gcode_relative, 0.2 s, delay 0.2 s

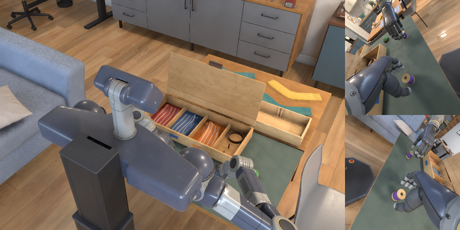R 315 -173 46, 0 0 -100, 18 98 0, 61, tips 15 9 125, 21 85 125, 4 85 125, -13 86 122, -27 87 109. L 344 90 58, 0 0 -100, -21 98 0, 59, tips 15 -10 125, 21 -84 125, 4 -84 125, -13 -85 122, -28 -87 110. Base. Camera -506 -506 1207, 64 40 -66, 53 -85 0

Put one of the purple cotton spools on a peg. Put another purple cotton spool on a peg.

T1 G91 G1 X0.0 Y0.0 Z-2.1 A0.0 B0.0 C0.0 S61.6
T2 G91 G1 X0.5 Y-0.5 Z-5.6 A0.0 B0.0 C0.0 S59.3
